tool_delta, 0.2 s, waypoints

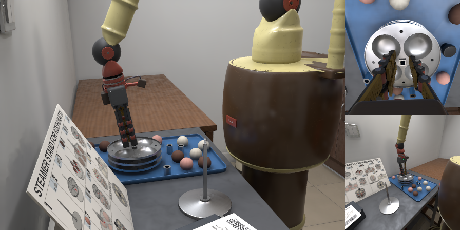R -147 398 988, 16 99 4, -23 0 97, 26. Camera 490, -1 31 95, 100 2 0

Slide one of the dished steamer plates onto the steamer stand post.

R501500512500500500474
